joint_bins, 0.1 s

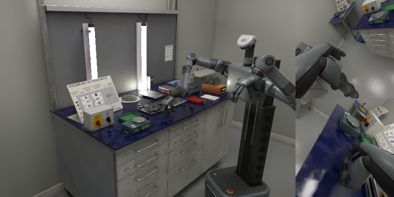R joints 95 60 -117 108 45 -34 85, 625 -120 32, 0 1 -100, 97 24 0, 5, tips 17 30 107, 25 59 109, 6 45 64, -13 42 57. L joints -14 76 56 126 88 -98 22, 405 451 326, 0 0 -100, -100 0 0, 96, tips 17 13 122, 29 -106 123, 6 -107 125, -18 -107 121. Torso joints 639. Base. Camera 1213 1513 733, -24 -92 -32, -97 25 0

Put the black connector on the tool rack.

131 130 127 126 135 131 122 0 128 128 128 128 128 128 128 128 128 128 128 128 128 128 128 128 128 128 128 255 128 128 128 128 128 128 128 128 128 128 128 128 128 128 128 128
